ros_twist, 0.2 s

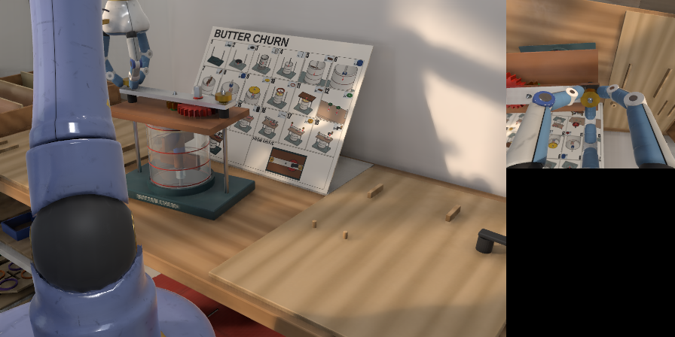R 433 377 213, 0 0 -100, 39 92 0, 24, tips 0 -20 146, 17 10 146, -18 10 146. Base. Camera -228 -477 475, 71 59 -39, 64 -77 -1

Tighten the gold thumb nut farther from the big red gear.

twist: {linear: {x: 0.001, y: 0.000, z: 0.004}, angular: {x: 0.00, y: 0.00, z: -1.58}}
gripper: {position: 0.009}
thumb: {thumb_x: 0.000, thumb_y: 0.000, thumb_z: 0.000}
index: {index_x: 0.000, index_y: 0.000, index_z: 0.000}
middle: {middle_x: 0.000, middle_y: 0.000, middle_z: 0.000}
cmd_vel: {linear: {x: 0.000, y: 0.000}, angular: {z: 0.00}}
